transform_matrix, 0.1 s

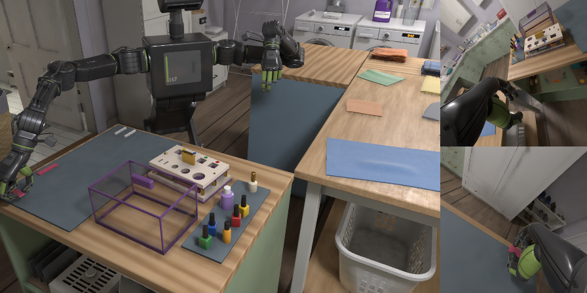R 577 -639 34, 0 0 -100, 64 -77 0, 5, tips 18 32 106, 18 61 108, 6 44 65, -10 42 57, -21 41 52. L 400 249 204, 1 0 -100, -91 42 -1, 32, tips 15 -23 124, 24 -70 125, 7 -70 125, -10 -41 66, -21 -39 60. Base. Camera 1575 -387 698, -81 31 -50, 35 94 1
right matrix: 0.771 0.637 0.003 0.577 0.637 -0.771 0.001 -0.639 0.003 0.001 -1.000 0.034; gripper: 0.005; thumb: 0.018 0.032 0.106; index: 0.018 0.061 0.108; middle: 0.006 0.044 0.065; ring: -0.010 0.042 0.057; little: -0.021 0.041 0.052
left matrix: -0.422 -0.906 0.007 0.400 -0.907 0.422 -0.001 0.249 -0.002 -0.007 -1.000 0.204; gripper: 0.032; thumb: 0.015 -0.023 0.124; index: 0.024 -0.070 0.125; middle: 0.007 -0.070 0.125; ring: -0.010 -0.041 0.066; little: -0.021 -0.039 0.060
base: 0.000 0.000 0.000

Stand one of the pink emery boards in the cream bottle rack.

right matrix: 0.771 0.637 0.003 0.577 0.637 -0.771 0.001 -0.637 0.003 0.002 -1.000 0.046; gripper: 0.000; thumb: 0.018 0.035 0.105; index: 0.019 0.058 0.106; middle: 0.006 0.045 0.065
left matrix: -0.422 -0.906 0.006 0.400 -0.906 0.422 -0.002 0.249 -0.001 -0.007 -1.000 0.204
